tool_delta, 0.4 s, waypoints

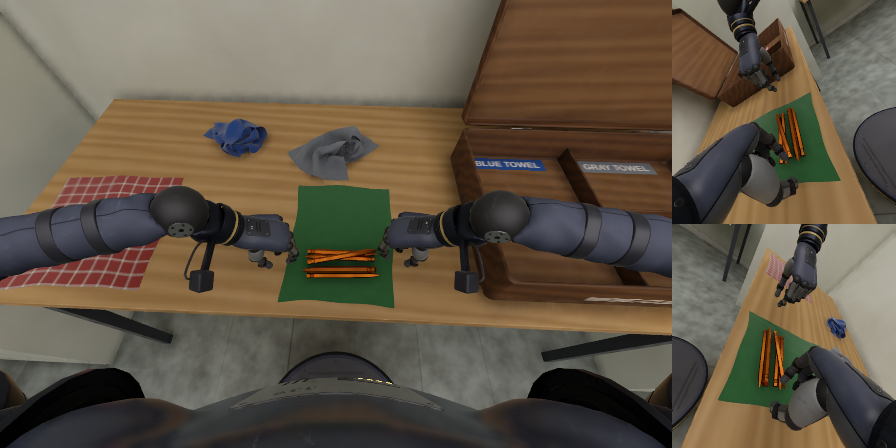R 126 515 238, 1 100 0, -93 1 38, 16, tips 15 24 124, 15 68 125, 6 44 74, -10 40 66, -21 39 60. L -115 515 232, 0 100 0, -97 0 -24, 15, tips 15 -25 124, 16 -66 125, 7 -43 73, -10 -40 65, -21 -39 59. Base. Head 0 58. Camera 621, 0 85 53, 100 0 0

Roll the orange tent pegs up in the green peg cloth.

R538503543500500474501t500499500i499501500m500500501r500500500l500500500 L526496542500500519502t500501500i500496500m500500502r500500501l500500501 B500500500 E500500
